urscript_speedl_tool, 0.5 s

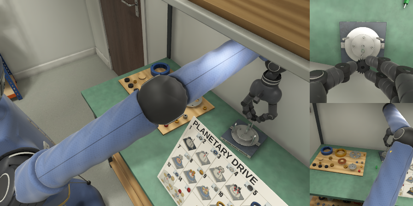R 394 708 626, 1 100 0, -66 1 75, 14, tips 0 -20 176, 15 17 177, -15 17 178. Base. Camera 844, -1 71 71, 100 2 0

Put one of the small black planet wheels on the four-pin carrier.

speedl(in_tool([-0.002, -0.004, 0.051, -0.01, 0.02, -0.02]), a=5)
rq_move(254)
set_thumb([0.000, 0.000, 0.000])
set_index([0.000, 0.000, 0.000])
set_middle([0.000, -0.004, -0.003])
set_base([0.000, 0.000, 0.000])
